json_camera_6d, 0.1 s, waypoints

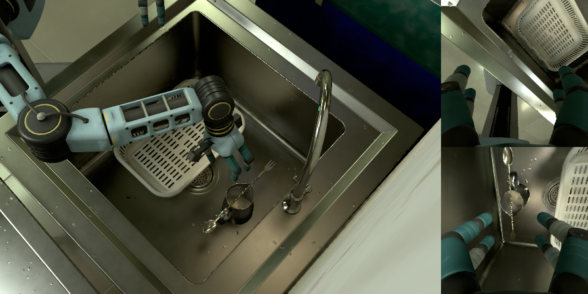R 19 34 1099, 15 57 81, -68 -53 50, 57, tips 19 -36 131, 19 38 131, -19 38 131, -19 -38 131. L -151 -342 1107, -2 42 91, 3 91 -42, 112, tips 19 66 131, 19 -66 131, -19 -66 131, -19 66 131. Camera 1263, 2 -42 -91
{"right": {"position": [0.019, 0.034, 1.099], "rotation": [-0.714, 0.627, -0.311, -0.684, -0.532, 0.499], "gripper": 0.057, "thumb": [0.019, -0.036, 0.131], "index": [0.019, 0.038, 0.131], "middle": [-0.019, 0.038, 0.131], "ring": [-0.019, -0.038, 0.131]}, "left": {"position": [-0.151, -0.342, 1.107], "rotation": [0.999, -0.014, 0.033, 0.027, 0.906, -0.422], "gripper": 0.112, "thumb": [0.019, 0.066, 0.131], "index": [0.019, -0.066, 0.131], "middle": [-0.019, -0.066, 0.131], "ring": [-0.019, 0.066, 0.131]}}

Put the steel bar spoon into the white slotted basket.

{"right": {"position": [0.024, 0.045, 1.114], "rotation": [-0.744, 0.603, -0.288, -0.653, -0.566, 0.503], "gripper": 0.052, "thumb": [0.019, -0.033, 0.131], "index": [0.019, 0.034, 0.131], "middle": [-0.019, 0.034, 0.131], "ring": [-0.019, -0.034, 0.131]}, "left": {"position": [-0.152, -0.342, 1.107], "rotation": [0.999, -0.014, 0.033, 0.026, 0.906, -0.423], "gripper": 0.112, "thumb": [0.019, 0.066, 0.131], "index": [0.019, -0.066, 0.131], "middle": [-0.019, -0.066, 0.131], "ring": [-0.019, 0.066, 0.131]}}
